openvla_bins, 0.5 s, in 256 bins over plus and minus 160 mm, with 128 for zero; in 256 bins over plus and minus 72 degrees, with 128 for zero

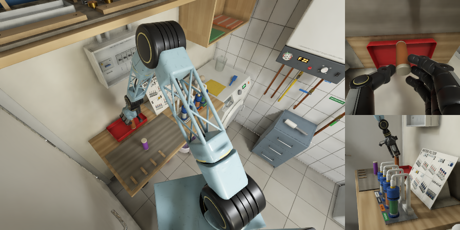R -303 21 1080, -31 39 87, -74 48 -48, 34, tips 0 -28 175, 30 20 176, 0 30 178, -30 20 176. Camera 1045, 0 -62 -78

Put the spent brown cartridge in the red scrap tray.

102 106 144 128 128 128 32 128 128 128 128 128 128 128 128 128 128 128 128
